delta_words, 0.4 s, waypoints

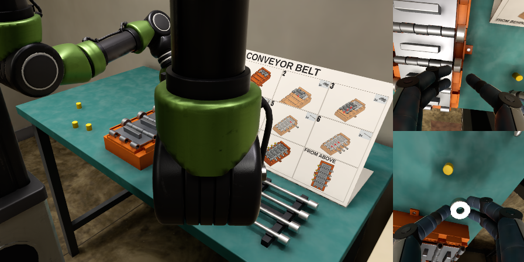R -8 460 692, -21 97 10, -32 3 -95, 23, tips 0 -20 144, 12 21 146, -12 21 146. L -64 419 830, -4 100 4, 74 5 -67, 22, tips 0 20 146, 12 -19 146, -12 -19 147. Base. Camera 1379, 0 50 87, 100 0 0

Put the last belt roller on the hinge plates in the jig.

R right 10 up 77 away 56 tipaway 17 cw 14 tipleft 23 close 15t500511496i500491498m500490497 L right 29 up 73 near 42 tipnear 18 cw 3 tipright 28 open 5t500503500i500498500m500498500 B500500500
